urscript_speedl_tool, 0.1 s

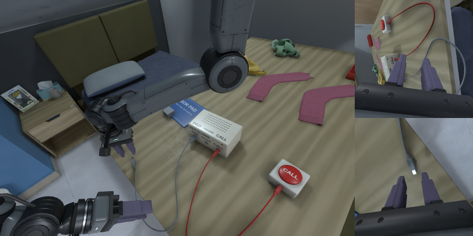R -267 493 346, 0 100 0, -98 0 -20, 32. L -152 438 124, 77 59 22, -59 80 -8, 32. Base. Camera 559, -11 70 71, 99 15 0

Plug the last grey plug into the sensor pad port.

speedl(in_tool([-0.001, -0.002, 0.052, 0.02, 0.00, -0.33]), a=5) # right
rq_move(169) # right
speedl(in_tool([0.000, 0.000, 0.000, 0.00, 0.00, 0.00]), a=5) # left
rq_move(169) # left
set_base([0.000, 0.000, 0.00])
